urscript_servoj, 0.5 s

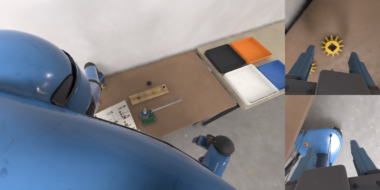R joints 0 -23 131 0 -100 -2, 315 -213 998, 13 1 -99, 5 -100 0, 70. L joints 54 33 35 5 -65 -59, 396 625 843, 9 -1 -100, -5 -100 0, 70. Torso joints 842. Base. Camera 85 33 1748, 39 23 -89, 51 -86 0
servoj([-0.0074, -0.4030, 2.2844, 0.0053, -1.7508, -0.0431]) # right
rq_move(66) # right
servoj([0.9466, 0.5692, 0.6140, 0.0829, -1.1380, -1.0300]) # left
rq_move(66) # left
set_torso([0.842])
set_base([0.000, 0.000, 0.0000])

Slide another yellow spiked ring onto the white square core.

servoj([-0.0080, -0.3999, 2.2933, 0.0050, -1.7639, -0.0425]) # right
servoj([0.9452, 0.5555, 0.6516, 0.0806, -1.1608, -1.0259]) # left
set_torso([0.829])
